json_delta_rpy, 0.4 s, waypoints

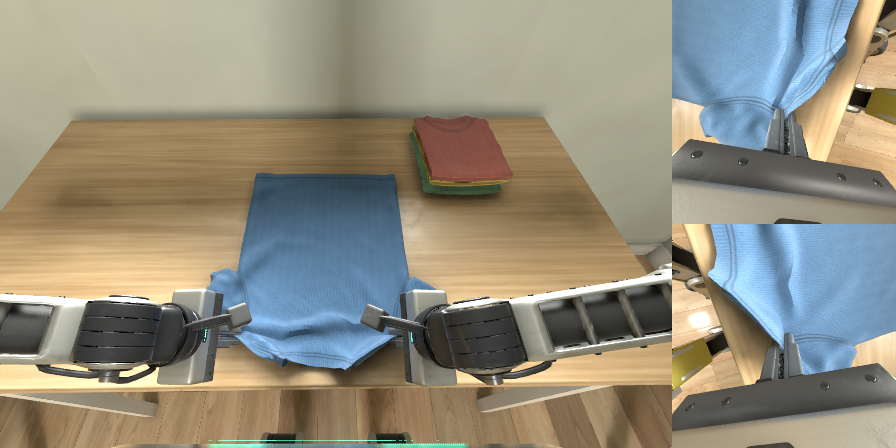R 253 -97 821, 26 21 -94, 97 0 26, 3. L 253 166 820, 25 -21 -95, -97 0 -25, 3. Base. Head 0 54. Camera 113 0 1323, 58 0 -81, 0 -100 0

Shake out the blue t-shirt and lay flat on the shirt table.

{"right": {"position": {"x": 0.5, "y": -0.1, "z": 0.4}, "grip": 0.22}, "left": {"position": {"x": 0.2, "y": -0.1, "z": -0.4}, "rotation": {"roll": 0.0, "pitch": -0.5, "yaw": 0.0}, "grip": 0.22}, "base": {"forward": -0.1, "left": 0.0, "turn_left": 0.0}}
